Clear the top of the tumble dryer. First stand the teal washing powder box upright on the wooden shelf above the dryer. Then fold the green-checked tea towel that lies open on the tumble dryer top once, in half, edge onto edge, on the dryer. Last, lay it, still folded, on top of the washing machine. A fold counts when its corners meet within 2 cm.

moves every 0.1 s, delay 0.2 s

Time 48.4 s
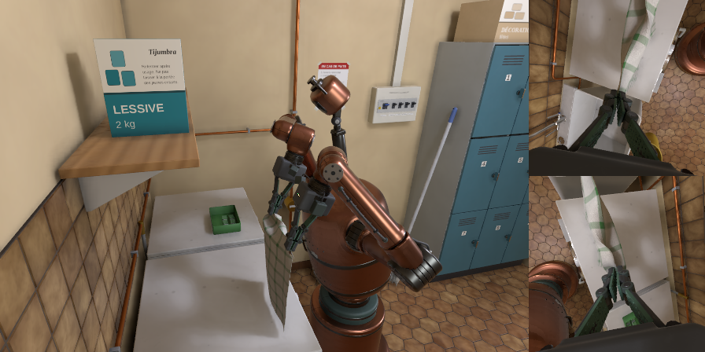C523 R507634497465592484410462478002e530590592 L518634448462592496590538521003e597637423

R492493559500500502500e481499556 L492494559
R490497555 L491497555
R489500551 L489500551
R488503548 L488503548
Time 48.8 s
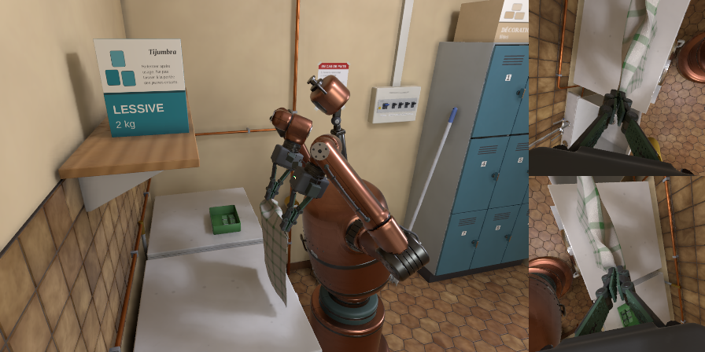C523 R504630516461591483412458478002e523588610 L516630466459591495589541521003e589631425

R486505545501501499500 L486506545
R484509542501501498500 L485509542501500499500
R479514531502500497500 L480514531501500498500e478491510
R474519518502500497500 L474519518501500497500
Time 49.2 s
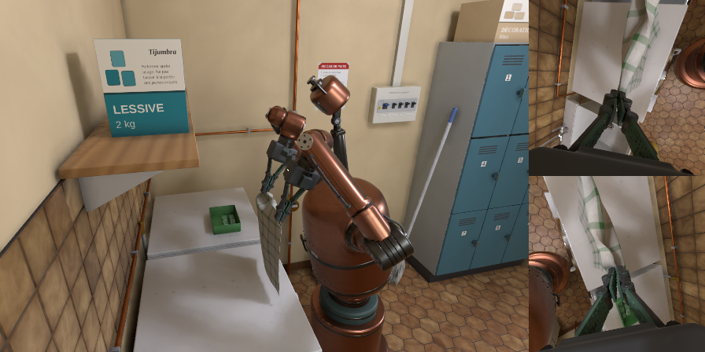C523 R500631530461591483412458478002e519589625 L512631481459591495589541521003e580626429

R469523506502500497500 L469523506501500497500
R467526499501500497500 L467526498501500497500
R464531495501500497500 L464531495502500497500
R461536493501500496500 L461536493502500496500
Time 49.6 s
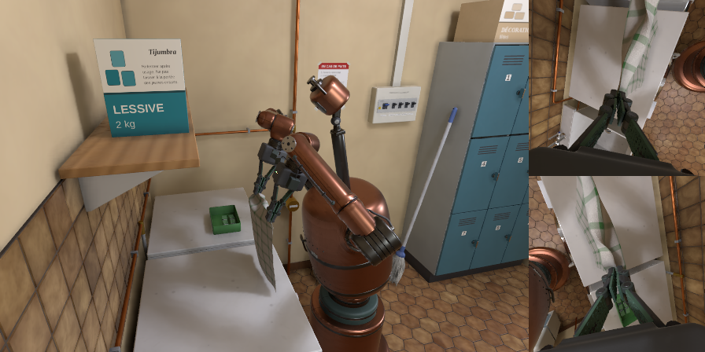C523 R492637536464592485410462478002e514592632 L504637487462592495590538521003e573623431

R458540491501500495500 L458541491502501495500
R456543490501500495500 L456544490501501495500
R456545490501500495500e474522488 L457545490501500495500
R457546490501500495500e477520487 L457545491501500495500
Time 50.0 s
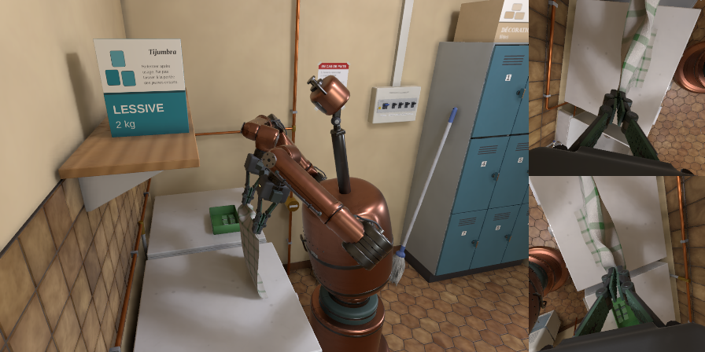C523 R480648534469594486409466477002e506597630 L491648484467594497592533522003e568627431

R457545491501500495500e479520486 L457545491501500495500
R456545491501500495500e477523484 L457545490501500495500
R455545491501500495500e476526483 L456545490501500495500
R455544490500500495500e475529481 L456544490501500495500
